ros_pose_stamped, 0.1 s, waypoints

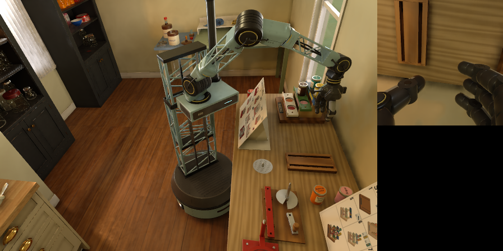R 618 460 243, 9 -6 -99, -79 60 -11, 63, tips 0 -37 176, 30 37 178, 0 49 178, -30 38 178. Base. Camera 1201 -566 1084, -71 29 -64, 47 87 -12
pose: {position: {x: 0.6177, y: 0.4600, z: 0.2433}, orientation: {x: -0.447, y: 0.893, z: -0.047, w: 0.028}}
gripper: {position: 0.0625}
thumb: {thumb_x: 0.0000, thumb_y: -0.0368, thumb_z: 0.1759}
index: {index_x: 0.0303, index_y: 0.0367, index_z: 0.1778}
middle: {middle_x: 0.0000, middle_y: 0.0491, middle_z: 0.1781}
ring: {ring_x: -0.0303, ring_y: 0.0385, ring_z: 0.1776}
base: {forward: 0.0000, left: 0.0000, turn_left: 0.000}

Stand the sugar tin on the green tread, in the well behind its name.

pose: {position: {x: 0.6513, y: 0.4390, z: 0.2361}, orientation: {x: -0.426, y: 0.902, z: -0.056, w: 0.034}}
gripper: {position: 0.0636}
thumb: {thumb_x: 0.0000, thumb_y: -0.0375, thumb_z: 0.1755}
index: {index_x: 0.0303, index_y: 0.0371, index_z: 0.1777}
middle: {middle_x: 0.0000, middle_y: 0.0493, middle_z: 0.1780}
ring: {ring_x: -0.0303, ring_y: 0.0391, ring_z: 0.1773}
base: {forward: -0.0005, left: 0.0000, turn_left: 0.000}
